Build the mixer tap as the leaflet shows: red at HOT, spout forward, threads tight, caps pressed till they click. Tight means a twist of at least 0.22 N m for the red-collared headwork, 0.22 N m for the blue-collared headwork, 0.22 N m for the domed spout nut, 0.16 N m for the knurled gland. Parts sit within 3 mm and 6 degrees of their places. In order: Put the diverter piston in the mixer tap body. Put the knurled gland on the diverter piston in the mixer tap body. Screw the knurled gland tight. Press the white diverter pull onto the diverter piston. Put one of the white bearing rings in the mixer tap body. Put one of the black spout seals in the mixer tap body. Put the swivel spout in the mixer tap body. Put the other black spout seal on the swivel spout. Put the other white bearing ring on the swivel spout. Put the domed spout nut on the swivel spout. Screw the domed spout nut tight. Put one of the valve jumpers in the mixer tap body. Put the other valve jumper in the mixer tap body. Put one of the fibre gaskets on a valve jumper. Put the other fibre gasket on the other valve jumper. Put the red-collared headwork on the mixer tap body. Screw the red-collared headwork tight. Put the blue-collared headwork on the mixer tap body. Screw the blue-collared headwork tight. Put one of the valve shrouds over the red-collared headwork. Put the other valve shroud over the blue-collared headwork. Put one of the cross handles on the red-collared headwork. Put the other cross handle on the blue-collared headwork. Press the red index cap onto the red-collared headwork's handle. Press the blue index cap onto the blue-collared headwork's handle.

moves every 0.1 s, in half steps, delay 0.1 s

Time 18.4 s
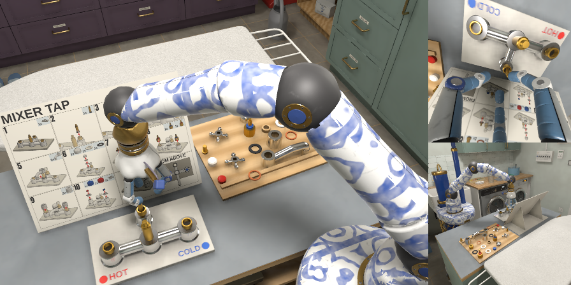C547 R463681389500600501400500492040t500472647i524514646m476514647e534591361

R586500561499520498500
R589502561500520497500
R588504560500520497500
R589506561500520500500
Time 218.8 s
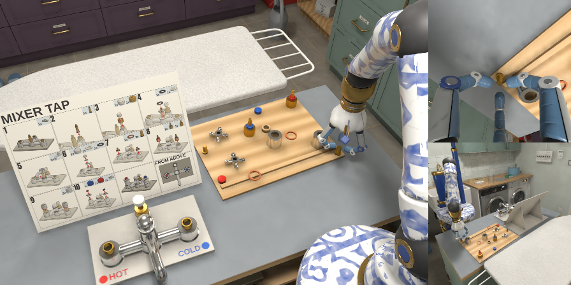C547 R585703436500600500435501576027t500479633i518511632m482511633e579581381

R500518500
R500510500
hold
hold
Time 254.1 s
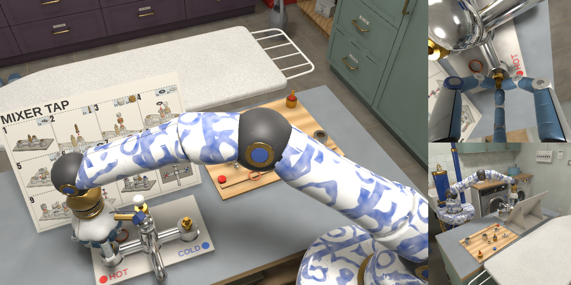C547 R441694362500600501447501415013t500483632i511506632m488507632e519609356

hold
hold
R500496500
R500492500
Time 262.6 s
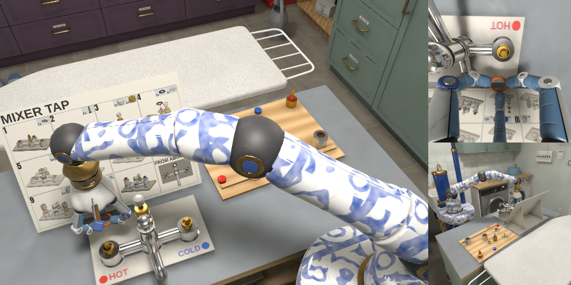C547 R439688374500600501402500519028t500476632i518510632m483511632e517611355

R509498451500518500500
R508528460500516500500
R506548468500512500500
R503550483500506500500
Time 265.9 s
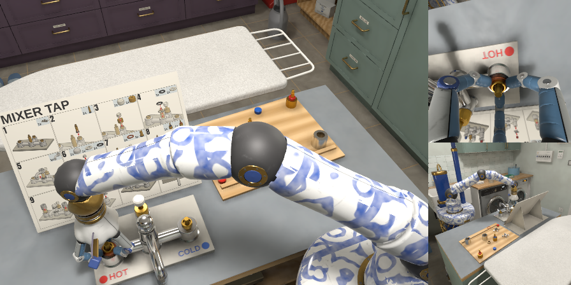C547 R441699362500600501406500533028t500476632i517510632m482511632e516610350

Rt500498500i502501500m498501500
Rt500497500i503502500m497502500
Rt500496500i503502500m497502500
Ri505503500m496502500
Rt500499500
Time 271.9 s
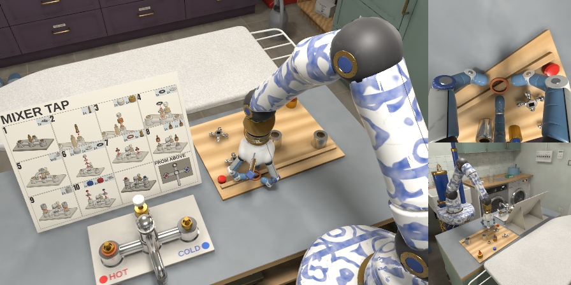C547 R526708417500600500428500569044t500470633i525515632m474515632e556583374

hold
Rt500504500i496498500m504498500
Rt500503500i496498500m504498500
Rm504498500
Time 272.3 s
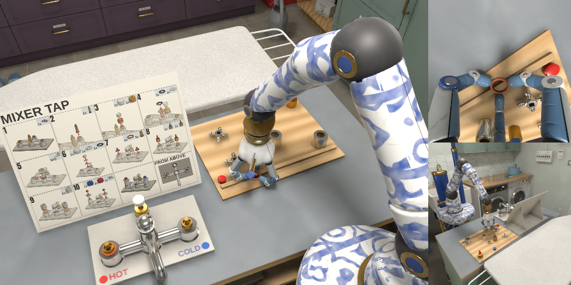C547 R526708417501600500428500569032t500477633i521512632m479512632e556583374

Rt500503500i496498500m504498500
Rt500499500i499500500m501500500
Rt500501498i496498498m504498497
Rt500502498
Rt500503498i495497497m505497497
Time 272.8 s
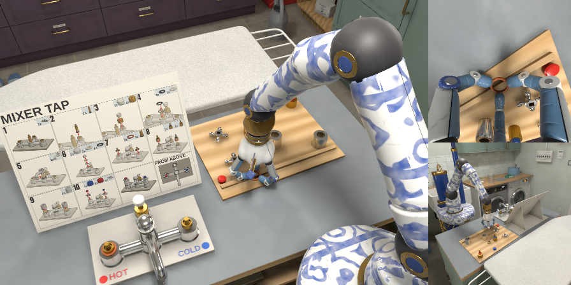C547 R526708417501600500428500569028t500478632i519511632m481511632e556583374

Rt500503499i496497498
hold
Rt500504499i495497498m505497498
Rt500504498i494497497m505496498
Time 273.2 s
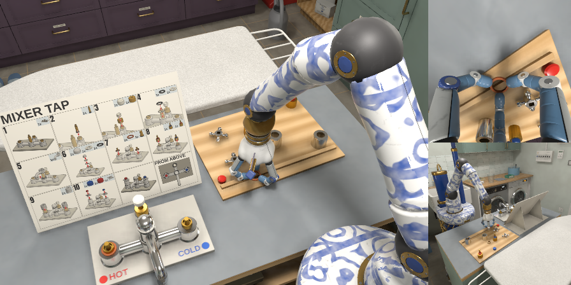C547 R526708417501600500428500569027t500478632i519510632m482511632e556583374

R500500500
Rt500505497i493496496m507495496
R500496500t500506497i492495495
R500492500i491495495m508494495
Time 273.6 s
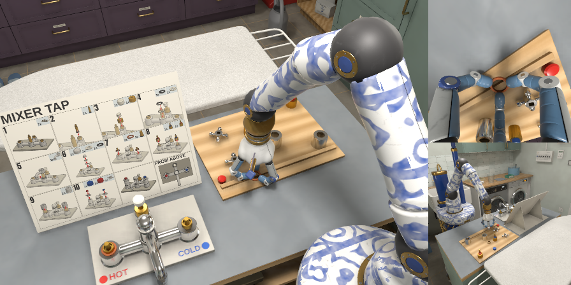C547 R526708417501600500428501569027t500478632i519510632m482511632e556583374

R500488500
R500484500
R500480500
R500478500
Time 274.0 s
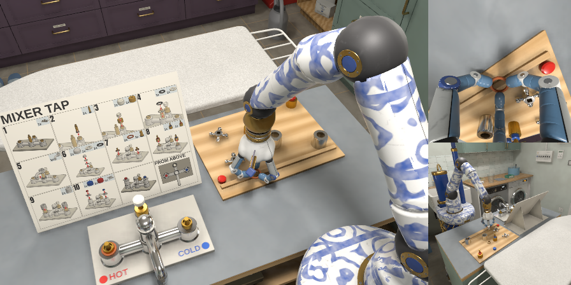C547 R526705417501600500428500569027t500478632i519510632m482510632e557582373

R500480500
R500486500
R500492500
hold
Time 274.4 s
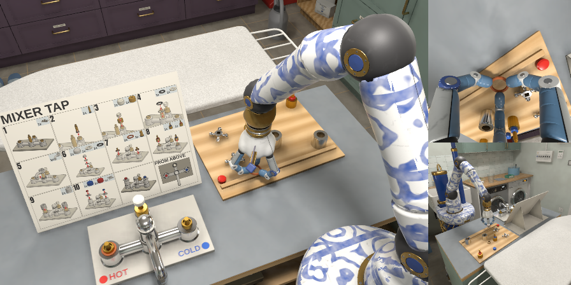C547 R526702417500600500428500569027t500478632i519510632m482510632e558581371

hold
hold
R486494488500494500500
R473488473500486500500
R455482456500476500500e486492471
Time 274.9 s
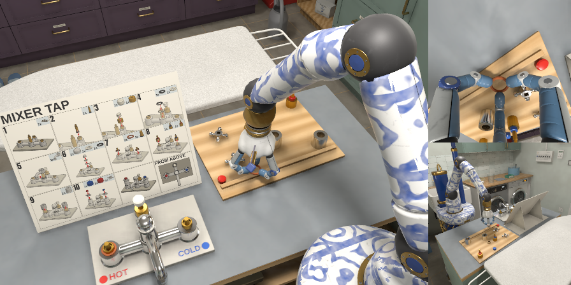C547 R525701416500600500427500568027t500478632i519510632m482510632e558580371

R444478444500470500500m507494496
R434476437500466500500
R432474433500464500500
R431474432500462500500
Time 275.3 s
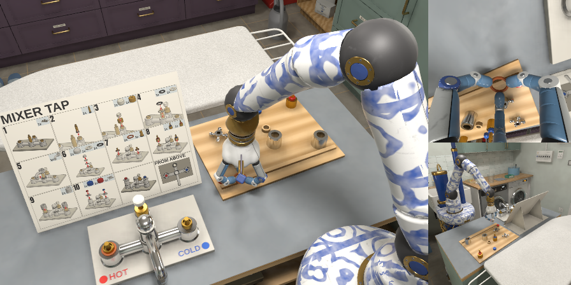C547 R514697406501600500414500552027t500478632i519510632m482510632e556578364

R431474432498462501500
R431476432498462501500
R431478432500464500500
R432482433500464500500
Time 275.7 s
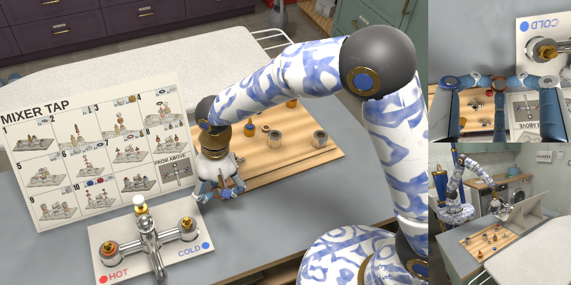C547 R500691392501600500404500526027t500478632i519510632m482510633e553577359

R437488437498466501500t500507496m507493495
R449502450498472501500
R463516463500480500500
R480526480500488500500
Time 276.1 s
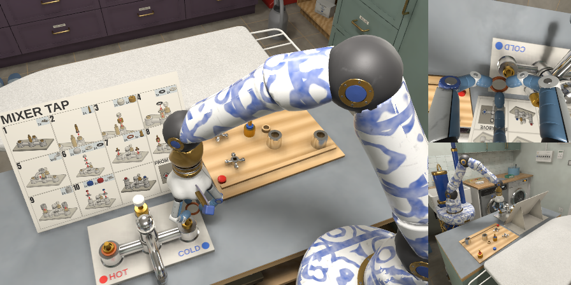C547 R486689379501600500400501503027t500478632i518510632m482510633e548579356

R492528493
R500518500
hold
hold
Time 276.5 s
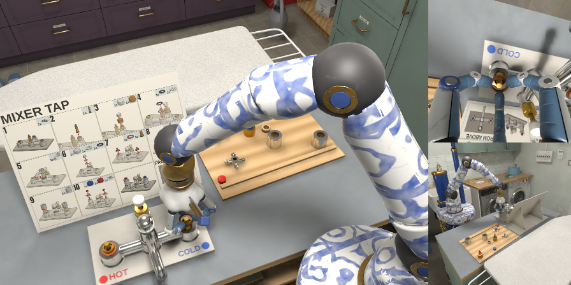C547 R484694377501600501400501497027t500478632i518510632m482510633e544582356

R500500500
hold
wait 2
R500504500
R500508500
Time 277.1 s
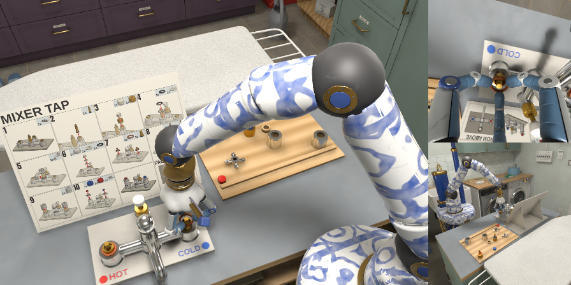C547 R484694377501600501400501498027t500478632i518510632m482510633e544582356

R502508499
R502508499m506492495
R500506500
R500506503
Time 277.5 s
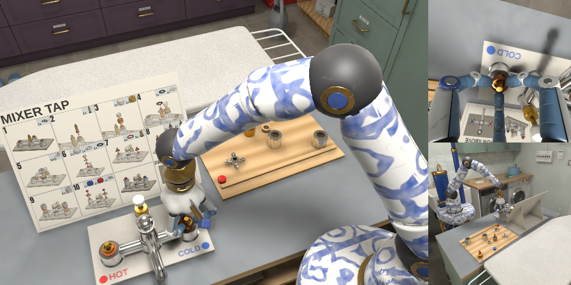C547 R484696376501600501400501498027t500478632i518510632m482509633e543582357

R500506503
R500506500
R500504500
Rm508495495
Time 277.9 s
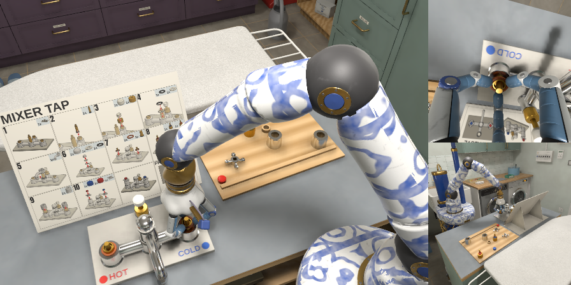C547 R484698377501600501400501498027t500478632i518510632m481508632e543583357

hold
hold
R500504500
R500510500
R500510500
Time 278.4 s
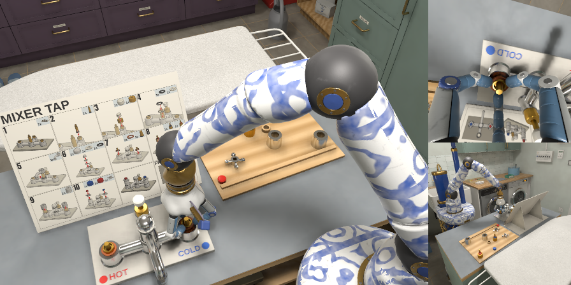C547 R484698377501600501400501498027t500478632i519510632m481508633e542583357

R500508500
hold
hold
Rt500506497i491495494m508496495
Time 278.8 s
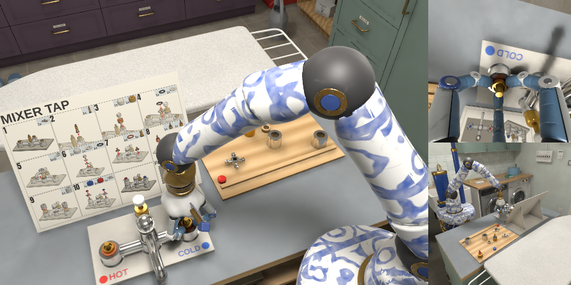C547 R484699377501600501400501498027t500478632i519510632m481508632e542584358

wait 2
Rt500503498i495497497m504498498
Rt500500501i499500500m500500501
Rt500499500i501501500m499500500
Rt500498500i502501500m498501500
Rt500497500i503502500m497502500
Rt500496500i503502500m497502500
Ri504503500m496503500
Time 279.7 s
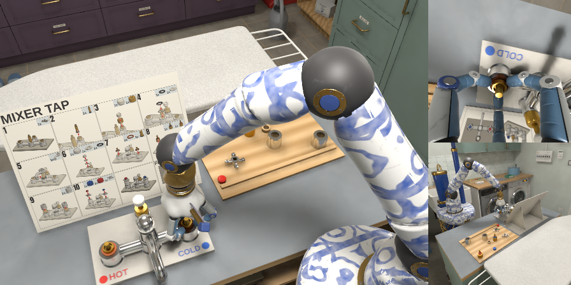C547 R484700377501600501400501498031t500476632i520511632m479509632e542584358

Rt500498500m497503500
hold
Rm500502500
R500496500
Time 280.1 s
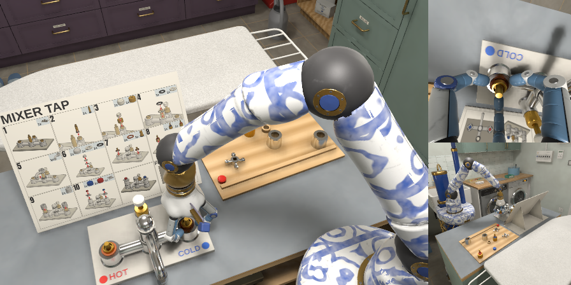C547 R484700377501600501400501498039t500473632i524513632m476512632e542584358

R500488500
R502480499
R502472499
R500468500
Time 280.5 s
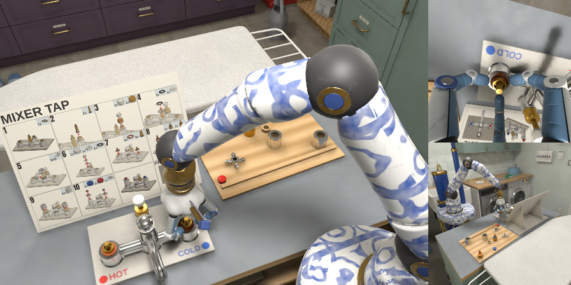C547 R484697377501600501400501498039t500473632i524513632m476513632e543583357

R500470500
R500480500
hold
hold
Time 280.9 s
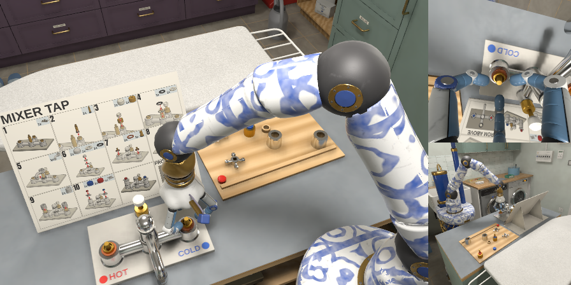C547 R484692377500600501400501498039t500473632i524513632m476513632e545581356

hold
R511488515t500496500i503502500m497502500
R521478532500496500500
R537478555500494500500t500497500
R550484572500492500500
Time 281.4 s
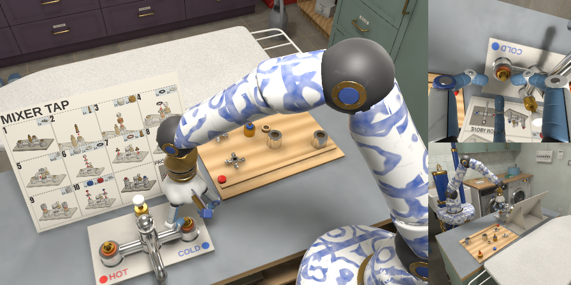C547 R486690380501600501400501497044t500470632i526515632m474515632e547580357

R559488588500492500500
R563490593500490500500
R564494594500490500500
R563496593500490500500
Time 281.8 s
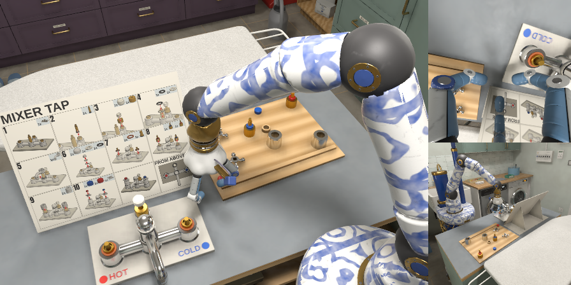C547 R497687397500600500400500490046t500469632i527515632m473515632e555578362

R564496594502490499500
R564498594502490499500
R564498594502490499500
R565498596500490500500
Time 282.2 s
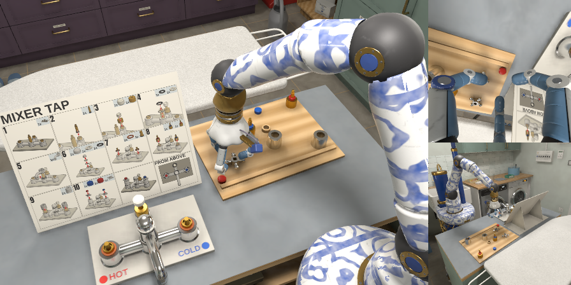C547 R511686416500600500401500483046t500469632i527515632m473515632e560579370

R564500594500490500500
R564500594502490499500
R564500594502490499500
R564502594502492499500
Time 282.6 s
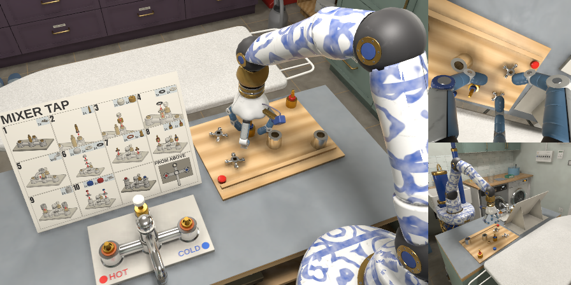C547 R524686435501600499403500475046t500469632i527515632m473515632e565583379

R564502594502492499500
R564502594502490499500
R564504594501490502500
R564506594501490502500
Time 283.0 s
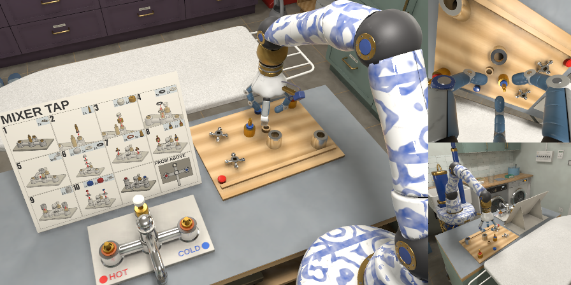C547 R538686455501600499405501469046t500469632i527515632m473515632e570589390

R564506594503490500500
R563508593502490499500
R558512586502492499500
R551516577503492500500
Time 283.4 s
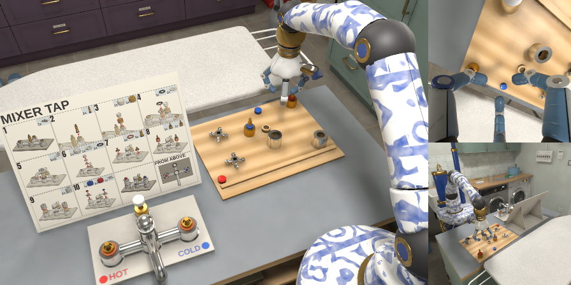C547 R552687475501600499408500462046t500469632i527515632m473515632e575601401

R537520557503494500500
R524520537503496500500
R510514517
hold
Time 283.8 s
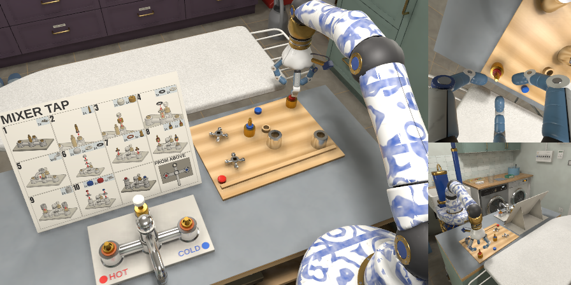C547 R560691487501600499409500458046t500469632i527515632m473515632e578615409

hold
hold
hold
hold
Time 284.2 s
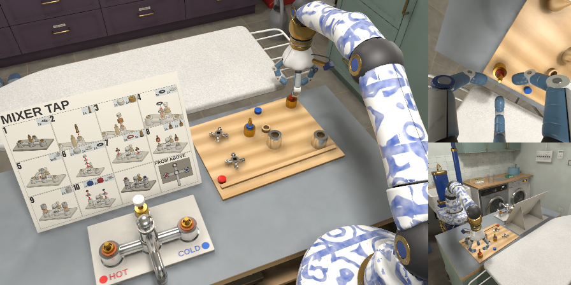C547 R560692488501600500410501457046t500469632i527515632m473515632e578615410

hold
R500512500
R500528500
R500542500
R500548500
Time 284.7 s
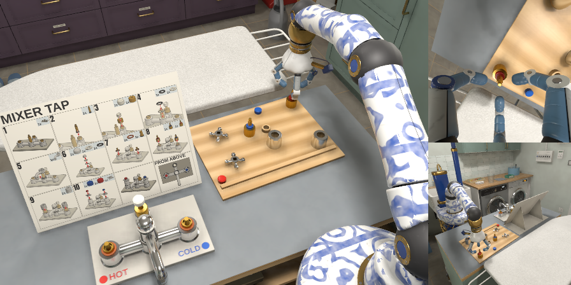C547 R560696488501600500410501457046t500469632i527515632m473515632e578616410

R500548500
R500542500
R500532500500500500500
R500522500
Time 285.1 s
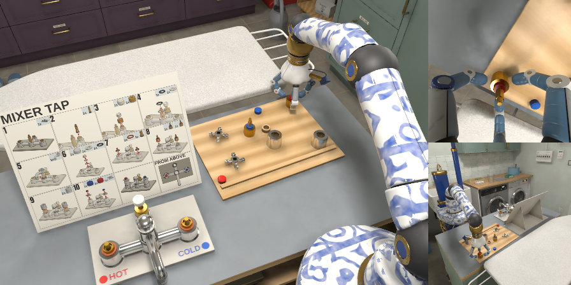C547 R560705488501600500410501457046t500469632i527515632m473515632e578620412

R500512500
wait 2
Rt500501500i498499500m502499500
Rt500504500i496498500m504498500
Ri496498500
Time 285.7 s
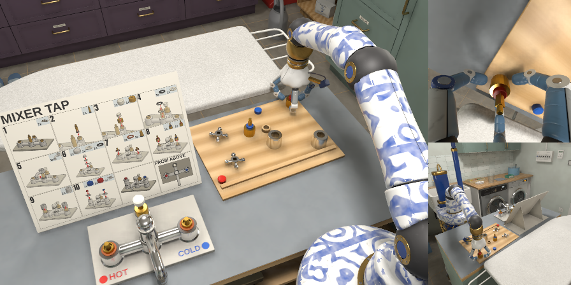C547 R560708488501600500410501457046t500469632i527515632m474515632e578621412

Rt500503500i496498500m504498500
Rt500505500i496498500m504498500
Ri496498500m504498500
Rt500504500i496498500m504498500
